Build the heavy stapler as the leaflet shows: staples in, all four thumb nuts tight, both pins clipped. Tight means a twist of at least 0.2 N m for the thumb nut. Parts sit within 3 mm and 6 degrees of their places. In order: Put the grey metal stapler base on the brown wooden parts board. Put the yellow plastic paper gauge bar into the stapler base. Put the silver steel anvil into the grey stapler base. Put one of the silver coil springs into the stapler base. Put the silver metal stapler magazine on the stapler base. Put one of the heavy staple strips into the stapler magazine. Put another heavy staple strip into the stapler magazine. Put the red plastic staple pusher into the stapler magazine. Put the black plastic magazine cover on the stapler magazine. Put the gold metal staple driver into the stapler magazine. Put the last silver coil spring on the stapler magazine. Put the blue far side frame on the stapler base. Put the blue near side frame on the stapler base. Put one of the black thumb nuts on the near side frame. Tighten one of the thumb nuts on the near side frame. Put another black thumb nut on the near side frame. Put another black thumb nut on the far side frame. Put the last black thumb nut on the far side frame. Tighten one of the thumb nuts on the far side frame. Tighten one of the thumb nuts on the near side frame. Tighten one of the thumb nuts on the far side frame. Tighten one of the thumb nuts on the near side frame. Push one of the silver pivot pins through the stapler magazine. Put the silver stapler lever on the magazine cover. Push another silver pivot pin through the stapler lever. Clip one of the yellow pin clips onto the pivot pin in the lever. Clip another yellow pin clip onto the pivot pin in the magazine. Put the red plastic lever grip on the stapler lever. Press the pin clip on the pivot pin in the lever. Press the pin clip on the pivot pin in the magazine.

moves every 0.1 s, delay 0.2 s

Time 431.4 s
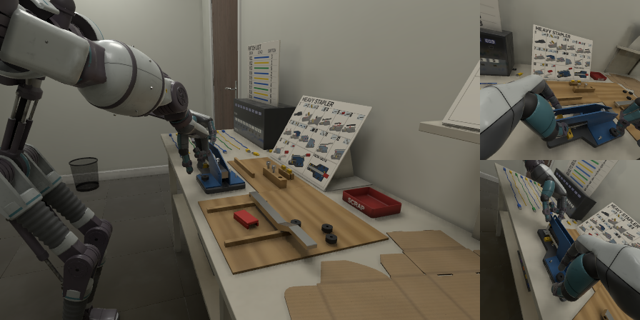C517 R467574483502600501554499584018t521531654i523585655m509554593e410481363 L470569537521571433405500470017t521468653i523416655m509446593e393517673

R487508484505516495500
R488508485505516494500
R488508485505516494500
R489508486505516495500
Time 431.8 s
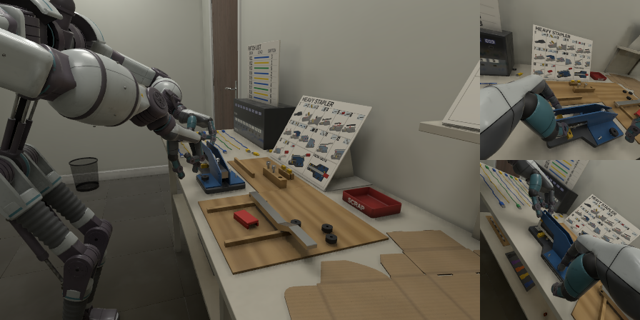C517 R462576477508599506571490570018t521531654i523585655m509554593e398484357 L470568537521571433405500470017t521468653i523416655m509446593e393517673

R490507488504513496500
R493505491503510496500
R496503495
R498502498501502499500
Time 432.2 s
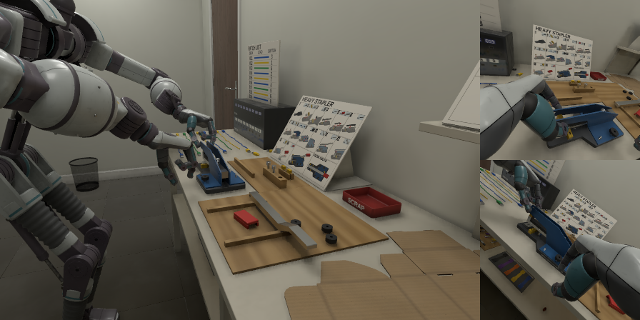C517 R458579472516598510583481553018t521531654i523585655m509554593e389486354 L470568537521571433405500470017t521468653i523416655m509446593e393517673

R501500500500501500500
hold
R500500500
hold
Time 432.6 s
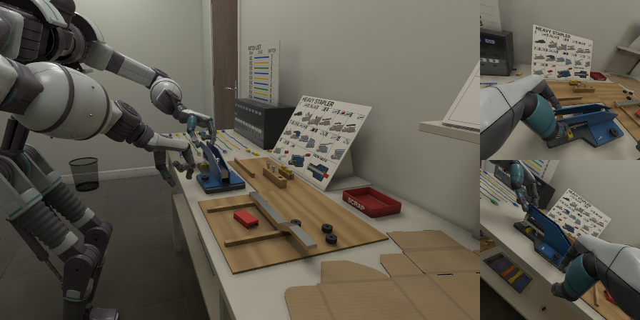C517 R458579472518598511584479550018t521531654i523585655m509554593e387486353 L470568537521571433405500470017t521468653i523416655m509446593e393517673

hold
hold
Rt515507500i500505501m500500505
Rt546527492i499539497m498511535
Rt563551474i503571483m495562561
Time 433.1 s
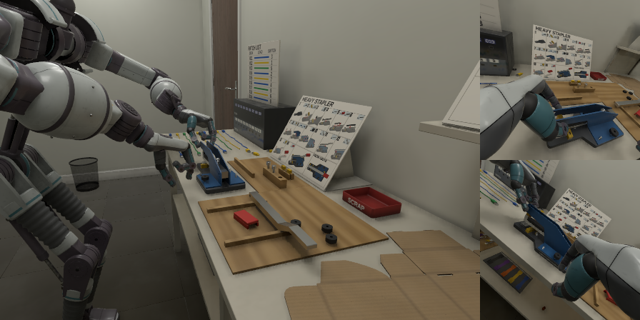C517 R458579472518598511584479550018t521531654i523585655m509554593e387486354 L470568537521571433405500470017t521468653i523416655m509446593e393517673

Rt550569454i510575472m495616540
Rt509574445i514555468m500617503
Rt489552458i511526479m502575476
R500500500t490523480i506510490
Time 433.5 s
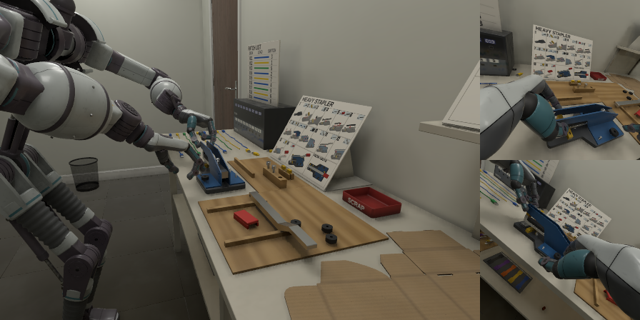C517 R458580472518598511584479550033t585576632i525649642m504609656e387486354 L470568537521571433405500470017t521468653i523416655m509446593e393517673

Rt495502500i503499502m501498502
Rt497490513i503485514m500449523
Rt486482521i503476520m501386504
Rt474477520i503472520m501378448
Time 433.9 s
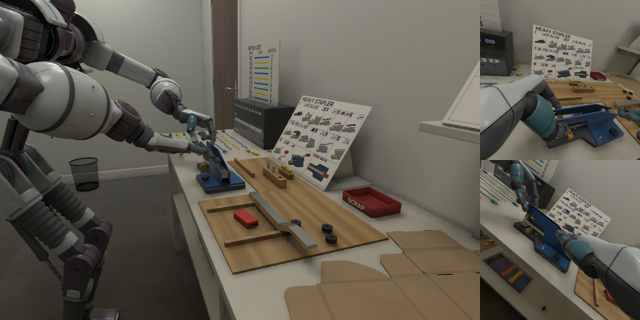C517 R458579472518598511584479550034t579625592i537675622m506682633e387486354 L470568537521571433405500470017t521468653i523416655m509446593e393517673

Rt471480513i502480512m501421426
Rt479488504i501489506
Rt491496499i500490505
Rt498497501m500500494
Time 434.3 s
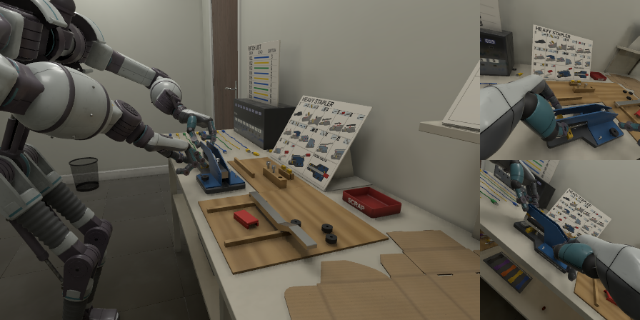C517 R458580472518598511584479550000t554602616i541646645m507550601e387486354 L470568537521571433405500470017t521468653i523416655m509446593e393517673

Rt500498502
Rt500498501
hold
hold
